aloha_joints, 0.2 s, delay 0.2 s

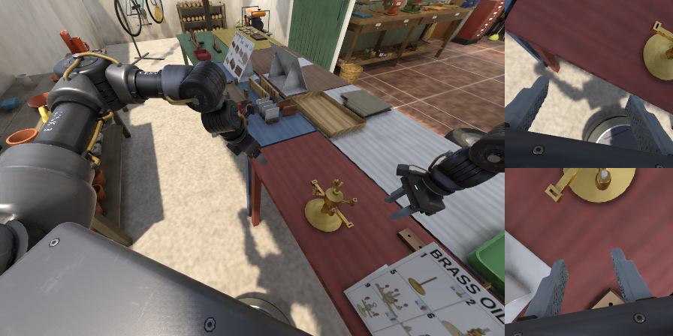R joints 99 40 -113 93 -63 16 -135, 548 -274 193, -4 23 -97, 99 17 0, 48. L joints 95 40 -92 121 -70 -18 -43, 544 181 273, 42 -25 -87, -51 -86 0, 84. Torso joints 857. Base. Camera 123 28 710, 62 24 -75, 36 -93 0
[1.657, 0.705, -1.598, 2.108, -1.221, -0.313, -0.751, 0.76, 1.729, 0.696, -1.974, 1.623, -1.092, 0.275, -2.359, 0.44, 0.857, 0.000, 0.000, 0.000]

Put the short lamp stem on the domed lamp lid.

[1.653, 0.706, -1.599, 2.108, -1.218, -0.318, -0.753, 0.76, 1.700, 0.971, -2.014, 1.748, -1.057, 0.146, -2.240, 0.48, 0.859, 0.000, 0.000, 0.000]
